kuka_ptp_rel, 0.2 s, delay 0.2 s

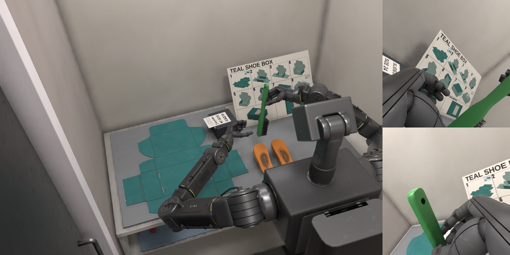R joints 52 45 -39 110 76 -43 73, 559 -68 302, -1 94 -34, 100 0 0, 15, tips 12 21 104, 15 51 105, 0 47 104, -10 40 100, -23 45 92. L joints 40 43 -55 106 79 -6 67, 542 16 194, 0 -100 0, -100 0 0, 55, tips 12 -6 105, 18 -72 106, 3 -73 105, -10 -73 102, -24 -76 91. Torso joints 729. Base. Camera -482 440 1203, 73 -13 -67, -26 -96 -9

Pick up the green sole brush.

R: GRIP(0.9)
L: PTP_REL {A1 -2.22, A2 -4.28, A3 5.30, A4 1.43, A5 -11.71, A6 -10.52, A7 9.02}
L: GRIP(48.9)
L: SET_thumb({thumb_x -0.1, thumb_y -2.2, thumb_z 0.0})
L: SET_index({index_x 0.0, index_y 1.0, index_z 0.0})
L: SET_middle({middle_x 0.0, middle_y 2.1, middle_z 0.0})
